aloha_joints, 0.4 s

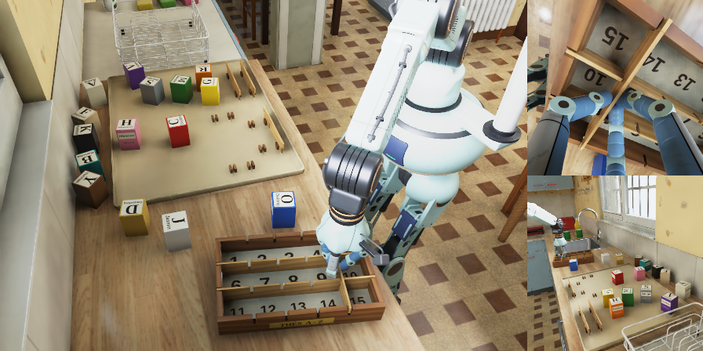R joints -35 50 69 -2 59 55, 518 361 57, -1 1 -100, 94 -33 -1, 4, tips 0 -12 146, 6 6 146, -8 6 145. Torso joints 322. Base. Camera 863 754 764, -31 -66 -68, -90 43 0
[-0.604, 0.866, 1.197, -0.032, 1.023, 0.960, 0.03, 0.000, -0.012, 0.146, 0.006, 0.006, 0.146, -0.008, 0.006, 0.145, 0.322, 0.000, 0.000, 0.000]

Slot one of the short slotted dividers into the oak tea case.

[-0.595, 0.820, 1.211, -0.031, 1.056, 0.949, 0.20, 0.000, -0.022, 0.146, 0.017, 0.011, 0.146, -0.018, 0.011, 0.146, 0.322, 0.000, 0.000, 0.000]
